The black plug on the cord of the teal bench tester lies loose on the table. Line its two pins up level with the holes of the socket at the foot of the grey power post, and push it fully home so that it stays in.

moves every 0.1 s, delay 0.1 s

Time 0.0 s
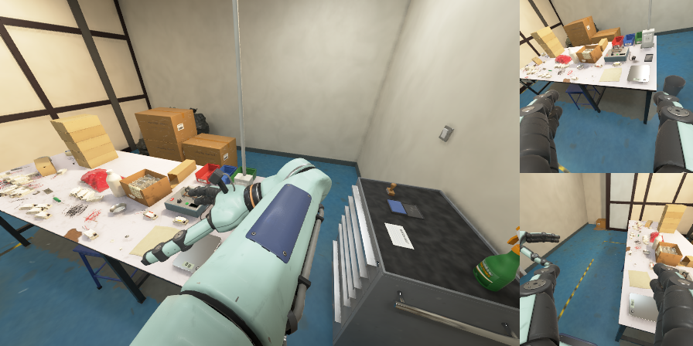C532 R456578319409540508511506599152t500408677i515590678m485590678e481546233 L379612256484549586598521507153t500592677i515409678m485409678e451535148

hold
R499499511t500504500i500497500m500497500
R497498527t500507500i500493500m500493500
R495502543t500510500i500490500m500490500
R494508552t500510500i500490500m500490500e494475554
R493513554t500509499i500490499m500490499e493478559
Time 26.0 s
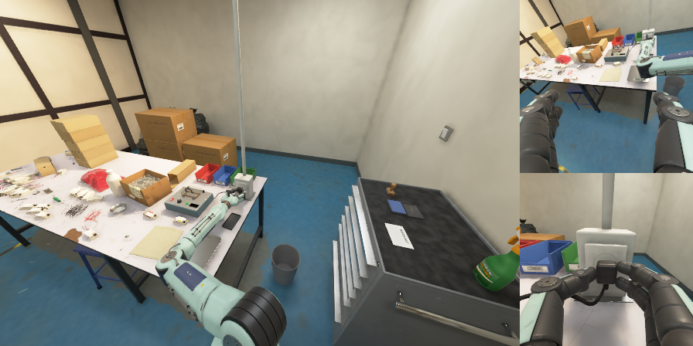C532 R463691492532514594595502467029t500474676i515526678m485526678e421665342 L378612256484549586598521507153t500592677i515409678m485409678e451535148

R504499509
R504499510
R504499511
R505499510
R506499513
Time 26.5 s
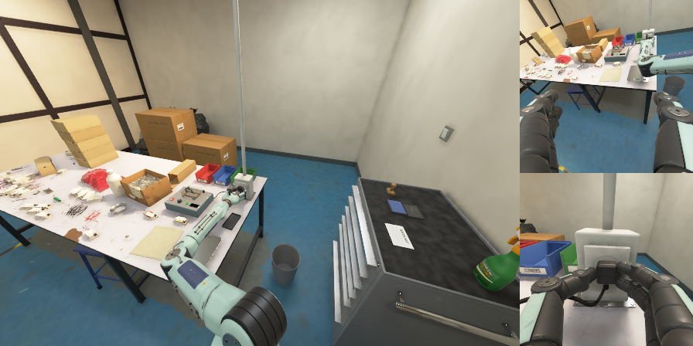C532 R464691496532514594595502467029t500474675i515526678m485526677e423665345 L379612256484549586598521507153t500592677i515409678m485409678e451535148

R506499516
R506499513
R506499511
R505499506
R503499501
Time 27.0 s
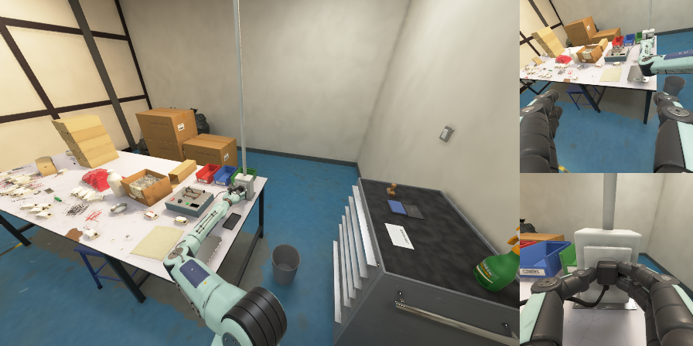C532 R465691497532515593594502467029t500475675i515526677m485527677e425666347 L379612257484549586598521507153t500592677i515409678m485409678e451535149

R502499499
R502499497
R501499497
hold
R502499498500501500500 L500500499
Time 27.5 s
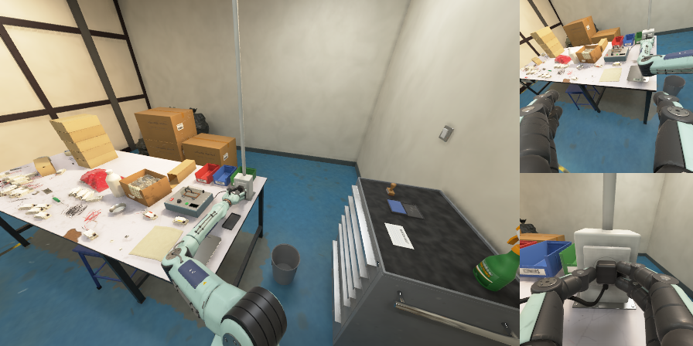C532 R464691496532514594595502468029t500473676i515525677m485526677e424665345 L379612256484549586598521507153t500592677i515409678m485409678e451535148

R501499497 L500500499
hold
R501499498t500520492i500484495m500485495
Rt500507498i500495499m500495499
R501499499t500499500i500501500m500501500
R501499500
R502499500
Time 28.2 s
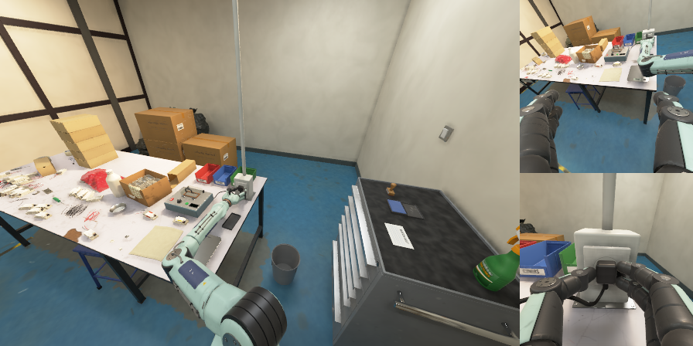C532 R464691496532514594594502467033t500471676i515527678m485528678e424666345 L378612256484549586598521507153t500592677i515409678m485409678e451535148

Rt500500499i500501500m500501500
Rt500498500i500503500m500503500
R501500500t500493500i500507500m500506500
Rt500488500i500510500m500509500
Rt500486500i500512500m500511500
R499500498t500488500i500512500m500512500
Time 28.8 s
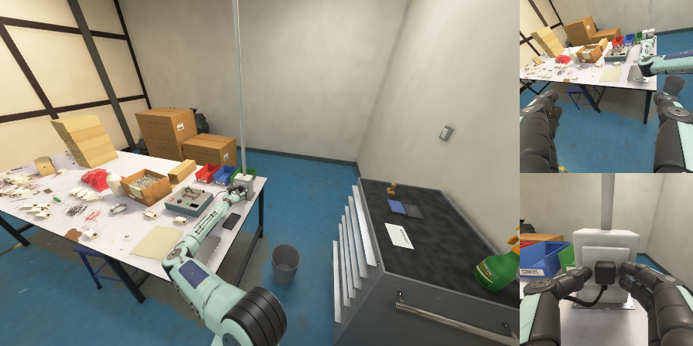C532 R465691496533514593594502467051t500462676i515535678m485535678e424666346 L378612256484549586598521507153t500592677i515409678m485409678e451535148

R495499489t500490501i500512500m500512500
R492498478t500490500i500512500m500512500
R488494467t500490500i500512500m500512500
R487490462
R487487463
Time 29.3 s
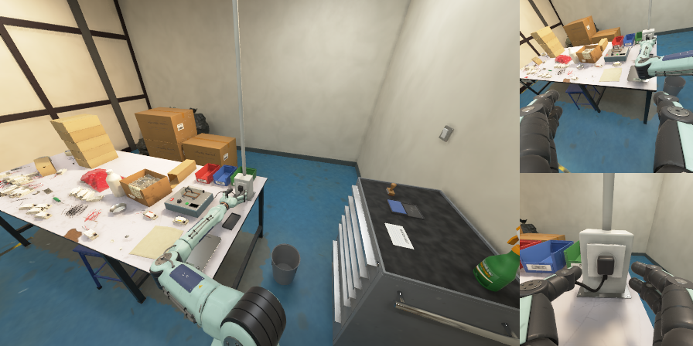C532 R461690485532514594595502467085t500445676i515553678m485553678e418663338 L378612256484549586598521507153t500592677i515409678m485409678e451535148

R490485468
R492485476
R495487483
R498493491
hold
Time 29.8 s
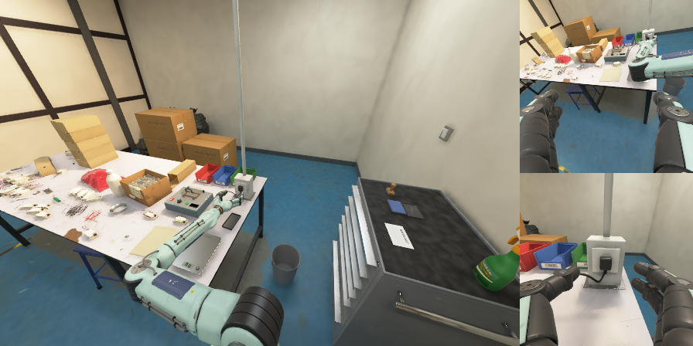C532 R457683472532514594594502467090t500443676i515556678m485556678e408653325 L379612256484549586598521507153t500592677i515409678m485409678e451535148

R500500500
hold
hold
hold
hold
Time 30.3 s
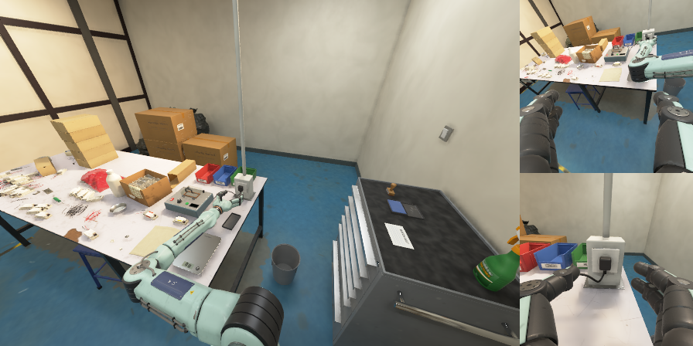C532 R456682472533514593594502467090t500443676i515556678m485556678e407652324 L378612256484549586598521507153t500592677i515409678m485409678e451535148

hold
hold
hold
hold
hold
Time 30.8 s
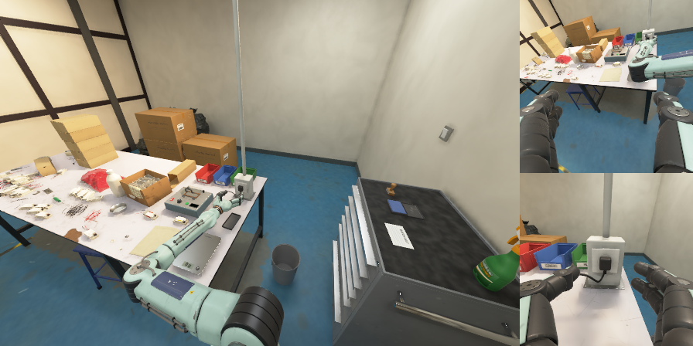C532 R456682472533514593594502467090t500443676i515556678m485556678e407653324 L378612256484549586598521507153t500592677i515409678m485409678e451535148

done
